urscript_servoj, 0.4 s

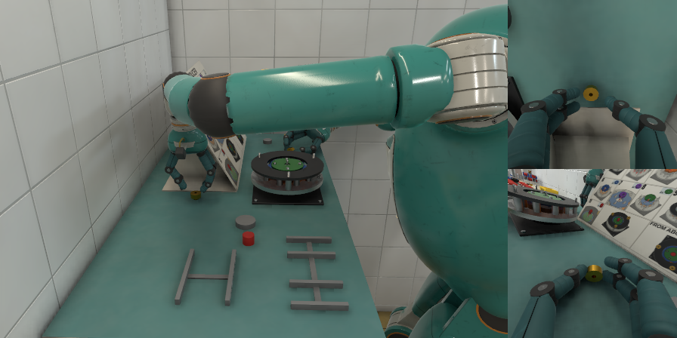R joints 22 62 -23 87 141 -52 -23, 472 -259 21, 35 89 -29, 92 -27 29, 21, tips 0 -16 146, 12 25 147, -12 20 148. L joints 88 42 -71 71 -92 80 68, 574 124 41, 0 -10 -100, 93 36 -4, 35, tips 0 27 145, 12 -25 147, -12 -26 146. Torso joints 461. Base. Camera 41 829 452, 43 -81 -39, -89 -46 0
servoj([0.3755, 1.0819, -0.3984, 1.5217, 2.4643, -0.9036, -0.3997]) # right
rq_move(213) # right
set_thumb([0.000, -0.016, 0.146]) # right
set_index([0.012, 0.025, 0.147]) # right
set_middle([-0.012, 0.020, 0.148]) # right
servoj([1.5278, 0.7298, -1.2421, 1.2340, -1.6048, 1.4021, 1.1819]) # left
rq_move(184) # left
set_thumb([0.000, 0.027, 0.145]) # left
set_index([0.012, -0.025, 0.147]) # left
set_middle([-0.012, -0.026, 0.146]) # left
set_torso([0.461])
set_base([0.000, 0.000, 0.0000])

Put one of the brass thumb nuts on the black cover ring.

servoj([0.3760, 1.0939, -0.3979, 1.5359, 2.4621, -0.8961, -0.3863]) # right
rq_move(247) # right
set_thumb([0.000, -0.007, 0.143]) # right
set_middle([-0.012, 0.015, 0.147]) # right
rq_move(183) # left
set_thumb([0.000, 0.027, 0.146]) # left
set_index([0.012, -0.026, 0.146]) # left
set_middle([-0.012, -0.026, 0.147]) # left
set_base([0.000, 0.000, -0.0002])
